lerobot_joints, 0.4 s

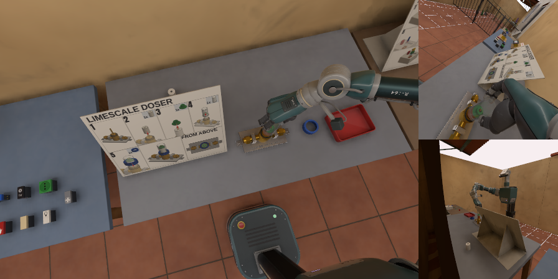R joints 110 36 -120 98 -46 43 128, 507 -10 166, 0 0 -100, -1 100 0, 34, tips 15 21 124, 24 70 126, 5 71 125, -10 42 56, -22 42 51. Torso joints 712. Base. Camera 324 248 832, 27 -5 -96, -24 -97 -1
{"j1.pos": 110.3, "j2.pos": 36.2, "j3.pos": -119.8, "j4.pos": 98.3, "j5.pos": -45.6, "j6.pos": 43.4, "j7.pos": 127.9, "grip.pos": 35, "thumb_x.pos": 15.3, "thumb_y.pos": 21.2, "thumb_z.pos": 124.4, "index_x.pos": 23.8, "index_y.pos": 69.7, "index_z.pos": 125.5, "middle_x.pos": 5.3, "middle_y.pos": 70.8, "middle_z.pos": 125.5, "ring_x.pos": -10.4, "ring_y.pos": 42.1, "ring_z.pos": 55.9, "little_x.pos": -22.1, "little_y.pos": 42.1, "little_z.pos": 50.8, "t1.pos": 711.7, "forward.pos": 0.0, "left.pos": 0.0, "turn_left.pos": 0.0}

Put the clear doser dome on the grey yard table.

{"j1.pos": 112.4, "j2.pos": 36.5, "j3.pos": -118.8, "j4.pos": 98.3, "j5.pos": -44.5, "j6.pos": 45.6, "j7.pos": 128.7, "grip.pos": 20, "thumb_x.pos": 18.3, "thumb_y.pos": 52.4, "thumb_z.pos": 114.4, "index_x.pos": 21.9, "index_y.pos": 53.7, "index_z.pos": 121.3, "middle_x.pos": 5.2, "middle_y.pos": 53.8, "middle_z.pos": 119.4, "ring_x.pos": -10.7, "ring_y.pos": 42.3, "ring_z.pos": 55.7, "little_x.pos": -21.7, "little_y.pos": 42.1, "little_z.pos": 50.7, "t1.pos": 711.7, "forward.pos": 0.1, "left.pos": -0.1, "turn_left.pos": 0.0}
